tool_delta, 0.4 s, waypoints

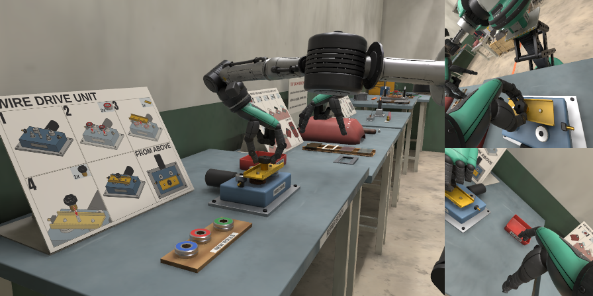R 292 182 1129, 0 100 0, -92 0 40, 96, tips 15 -12 123, 24 105 124, 6 106 125, -10 40 67, -21 39 60. L 100 217 923, 0 100 -1, -100 0 -8, 25, tips 15 -28 123, 24 -68 124, 6 -68 124, -10 -40 64, -21 -39 58. Base. Camera 319, 0 20 98, 100 0 0

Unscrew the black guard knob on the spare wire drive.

R500499500t500500500i499500500r500499500l501500501 L501500500500500396483t506457478i497523492m499523490r500500495l500499496
